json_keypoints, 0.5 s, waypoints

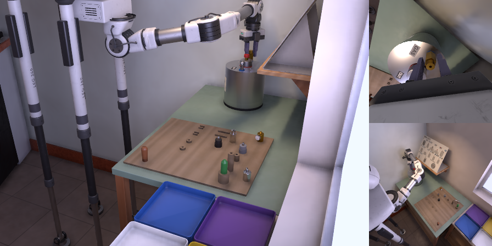R 668 450 226, 0 0 -100, 66 75 0, 33. Base. Camera 1095 -1257 741, -37 81 -46, 91 41 0
{"arm": {"points": [668.1, 449.6, 345.7, 650.8, 429.6, 225.6, 686.2, 469.6, 225.7]}, "base": [0.0, 0.0, 0.000]}

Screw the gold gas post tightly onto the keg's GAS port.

{"arm": {"points": [668.1, 449.6, 345.6, 655.5, 434.8, 225.6, 681.5, 464.3, 225.6]}}
